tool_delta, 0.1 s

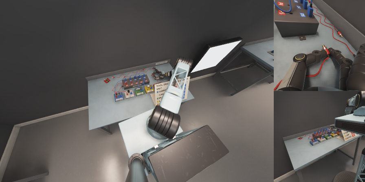R 239 1016 890, -84 47 27, 17 -25 96, 5, tips 0 11 161, 30 125 157, 0 39 182, -30 127 155. Camera 1885, 0 85 53, 100 0 0

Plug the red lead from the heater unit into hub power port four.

R508502496500499499495t500503498i500501498m500489498r500499500
